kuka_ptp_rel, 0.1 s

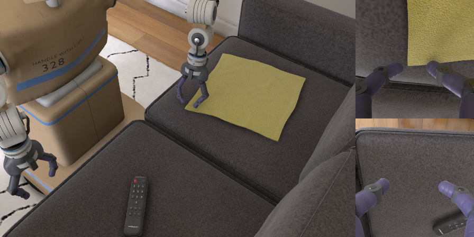R joints 158 52 -116 125 -84 28 68, 398 -337 137, 0 0 -100, 0 100 0, 62, tips 0 -40 146, 0 39 147. L joints 122 42 -99 111 -68 7 -7, 467 194 28, 5 -29 -96, 98 20 -1, 29, tips 0 23 146, 0 -23 146. Torso joints 36. Camera 972 -488 942, -41 50 -76, 78 62 -1

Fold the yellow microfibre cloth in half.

R: GRIP(61.8)
L: PTP_REL {A1 -0.39, A2 -0.01, A3 -0.11, A4 -0.14, A5 0.22, A6 -0.34, A7 -0.23}
L: GRIP(29.2)
